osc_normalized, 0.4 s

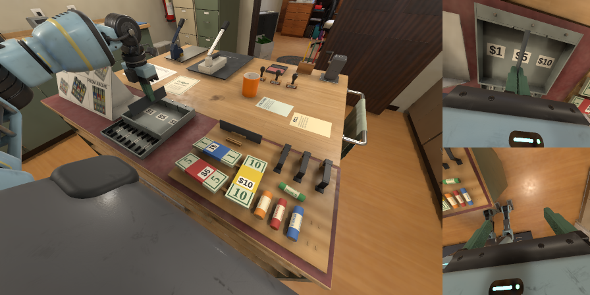R 322 -288 257, 0 0 -100, 0 -100 0, 110. L 494 548 95, 1 0 -100, 0 -100 0, 2. Base. Head 32 49. Camera 191 41 397, 56 35 -75, 52 -85 0

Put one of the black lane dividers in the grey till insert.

[0.000, 0.000, 0.000, 0.000, 0.000, 0.000, -1.00, -0.001, 0.114, -0.091, 0.010, 0.008, 0.001, 0.99, 0.000, 0.000, 0.000, 0.000, 0.000]
